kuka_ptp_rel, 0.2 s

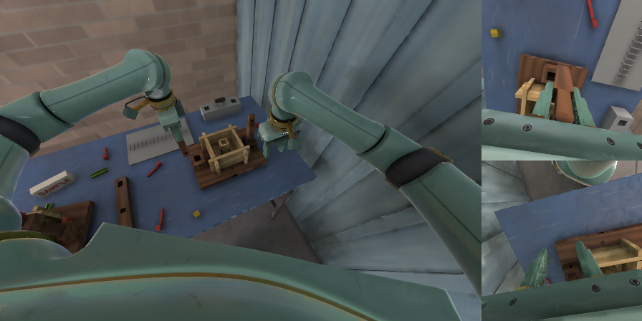R joints 68 15 -68 96 114 -133 87, 443 -40 197, 0 0 -100, -57 82 0, 45. L joints 68 54 -65 108 118 -121 35, 445 282 212, 0 1 -100, 83 57 0, 27. Torso joints 391. Base. Camera 118 12 614, 54 9 -84, 17 -99 0

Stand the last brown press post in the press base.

R: PTP_REL {A1 0.02, A2 -0.08, A3 -0.02, A4 -0.10, A5 -0.01, A6 -0.01, A7 -0.01}
L: PTP_REL {A1 1.23, A2 -3.49, A3 -1.75, A4 -0.25, A5 -0.22, A6 -0.40, A7 3.55}
L: GRIP(16.1)
